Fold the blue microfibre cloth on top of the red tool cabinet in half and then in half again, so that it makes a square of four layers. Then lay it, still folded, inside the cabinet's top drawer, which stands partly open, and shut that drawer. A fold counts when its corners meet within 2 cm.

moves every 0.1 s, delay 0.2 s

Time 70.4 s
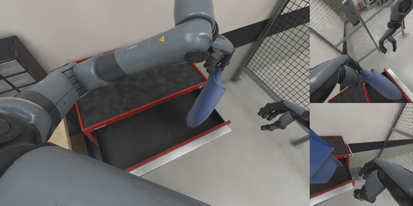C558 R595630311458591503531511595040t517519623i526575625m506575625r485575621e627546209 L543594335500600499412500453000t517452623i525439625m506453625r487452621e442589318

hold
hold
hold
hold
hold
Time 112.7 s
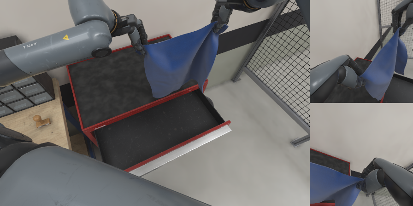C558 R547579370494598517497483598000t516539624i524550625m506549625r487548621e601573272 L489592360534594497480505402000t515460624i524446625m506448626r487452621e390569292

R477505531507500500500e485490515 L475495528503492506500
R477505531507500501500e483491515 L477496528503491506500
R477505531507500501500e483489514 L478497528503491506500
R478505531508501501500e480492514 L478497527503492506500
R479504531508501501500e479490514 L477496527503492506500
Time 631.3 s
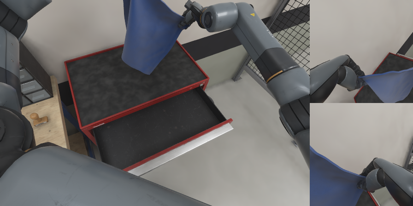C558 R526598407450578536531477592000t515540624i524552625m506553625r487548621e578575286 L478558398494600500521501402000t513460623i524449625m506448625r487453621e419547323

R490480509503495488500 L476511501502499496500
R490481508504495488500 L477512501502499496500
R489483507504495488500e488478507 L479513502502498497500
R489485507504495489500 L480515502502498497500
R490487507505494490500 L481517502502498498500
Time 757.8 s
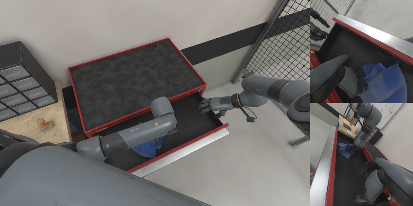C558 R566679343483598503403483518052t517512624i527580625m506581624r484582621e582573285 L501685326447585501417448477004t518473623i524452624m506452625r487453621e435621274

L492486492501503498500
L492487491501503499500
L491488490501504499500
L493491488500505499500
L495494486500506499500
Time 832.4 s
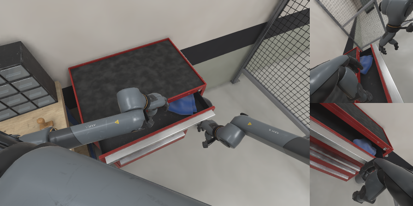C558 R561696325503600492479509597053t517512624i527581625m506581625r484581621e608589254 L502657333500600500428500431070t517497624i527410625m506410624r484410621e404606274

R487498528500501500500
R488499526
R489499525
R490499523501500500500
R491499521
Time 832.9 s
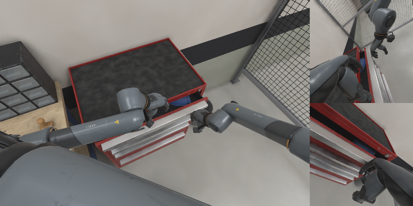C558 R554696339503600491480509598053t517512624i527581625m506582625r484581621e598590265 L502657333500600500428500431070t517497624i527410625m506410624r484410621e404606274

R492499519
R492498517501501499500
R493498515
R494499513
R496500509m500500499
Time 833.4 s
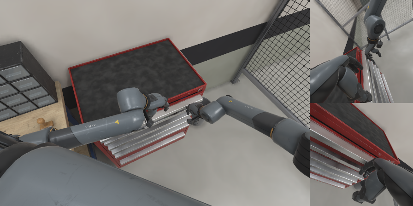C558 R549696348504600492481509598053t517512624i527581625m506582625r484581621e589591271 L502657333500600500428500431070t517497624i527410625m506410624r484410621e404606274

R497500506m500497500
R497499505
hold
R498500503
Rm500504500
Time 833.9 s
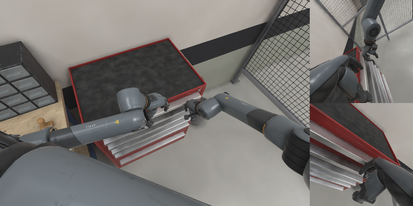C558 R547696353504600493482508598051t517512624i527581625m506579624r484581621e585592273 L502656333500600501428500431070t517497624i527410625m506410624r484410621e404607275

R499499500t500498500i500502500m500508500r500502500
R503496492t500492500i501508500m500516500r499508500
R508492483t500489500i501511500m500520499r499511500
R513489474499500500500m500513500e531492483
R514487469m500502500
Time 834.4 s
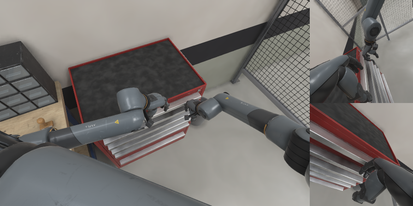C558 R548695352504600493481508598058t517510624i527583625m506585625r484584621e587591272 L502657333500600500428500431070t517497624i527410625m506410624r484410621e404606274

R513487470m500496501
R511490474m500496500 L500500499
R510492479
R507493484
R503496491
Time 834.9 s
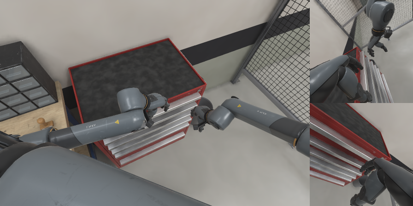C558 R554689338504600493482508598075t516501624i528592625m506593625r483592621e603586263 L502657333500600500428500431070t517497624i527410625m506410624r484410621e404607274

hold
hold
R500500500
hold
hold
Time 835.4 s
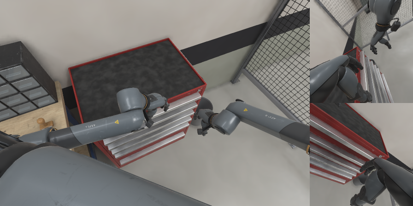C558 R557687333504600492481508598075t516501624i528592625m506593625r483592621e607585259 L502657333500600500428500431070t517497624i527410625m506410624r484410621e404606274

hold
hold
R500500500
hold
hold
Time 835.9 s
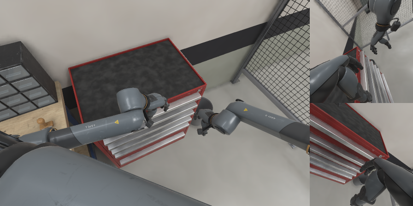C558 R557687333504600492481508598075t516501624i528592625m506593625r483592621e607584259 L502657333500600500428500431070t517497624i527410625m506410624r484410621e404606274

hold
hold
hold
hold
hold
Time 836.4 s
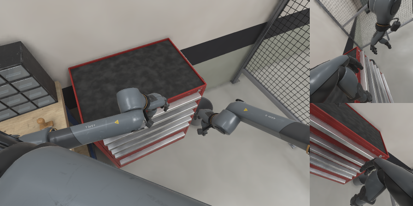C558 R557687333504600492481508598075t516501624i528592625m506593625r483592621e607584259 L502657333500600500428500431070t517497624i527410625m506410624r484410621e404606274

done
